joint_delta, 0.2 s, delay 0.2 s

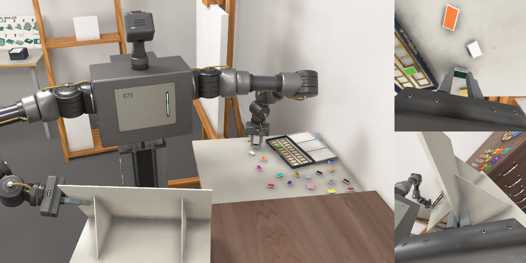R joints 83 82 -103 125 -11 31 -83, 418 -246 1065, 18 95 -27, 81 -30 -50, 3. L joints 94 70 123 128 52 -26 -126, -45 555 828, -13 7 -99, -46 -89 0, 29. Torso joints 754. Base. Camera 1306 -180 1798, -82 26 -51, 30 95 0

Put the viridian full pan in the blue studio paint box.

R496501498500511503498497 L498415430414491597831495 B500500500
